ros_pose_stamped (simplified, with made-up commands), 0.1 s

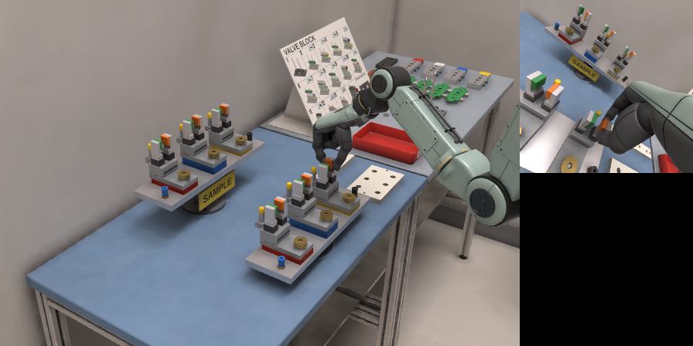R 527 -263 1013, 0 0 -100, 96 -29 0, 5, tips 20 40 148, 21 74 150, 8 54 76, -13 51 68. Base. Camera 228 1074 1763, 29 -82 -50, -94 -34 0
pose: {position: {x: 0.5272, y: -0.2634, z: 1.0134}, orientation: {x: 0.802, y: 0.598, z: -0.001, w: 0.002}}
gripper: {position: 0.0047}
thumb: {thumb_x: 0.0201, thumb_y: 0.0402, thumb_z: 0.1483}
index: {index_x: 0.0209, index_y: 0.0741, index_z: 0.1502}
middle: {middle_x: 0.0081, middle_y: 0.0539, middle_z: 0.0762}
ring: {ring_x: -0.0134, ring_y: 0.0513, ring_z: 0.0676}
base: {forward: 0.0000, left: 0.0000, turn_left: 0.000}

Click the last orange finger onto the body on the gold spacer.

pose: {position: {x: 0.5273, y: -0.2624, z: 1.0109}, orientation: {x: 0.802, y: 0.598, z: -0.001, w: 0.002}}
gripper: {position: 0.0000}
thumb: {thumb_x: 0.0245, thumb_y: 0.0746, thumb_z: 0.1334}
index: {index_x: 0.0278, index_y: 0.0394, index_z: 0.1343}
middle: {middle_x: 0.0080, middle_y: 0.0535, middle_z: 0.0760}
ring: {ring_x: -0.0133, ring_y: 0.0509, ring_z: 0.0678}
base: {forward: 0.0001, left: 0.0000, turn_left: 0.000}
